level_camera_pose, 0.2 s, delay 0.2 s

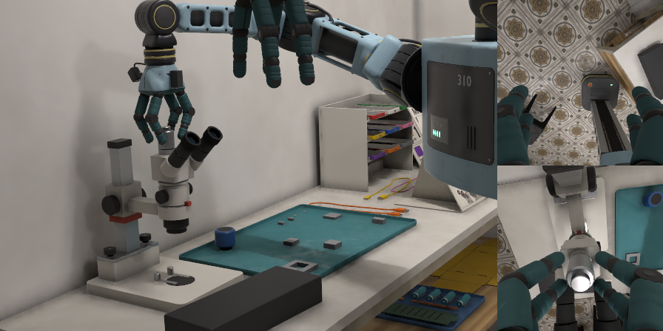R -172 251 1529, 0 100 0, 68 0 73, 33, tips 18 -25 131, 19 24 131, -19 24 131, -19 -24 131. L 21 82 914, 0 100 0, -28 0 96, 112, tips 19 66 131, 19 -66 131, -19 -66 131, -19 66 131. Base. Camera 567, -1 20 98, 100 5 0
R457563632500600500568500573033t500500500i500500500m500500500r500500500 L505521478500600500472500596112t500500500i500500500m500500500r500500500 B500500500

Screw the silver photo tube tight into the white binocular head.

R457562633500600500559500581035t500499500i500501500m500501500r500498500
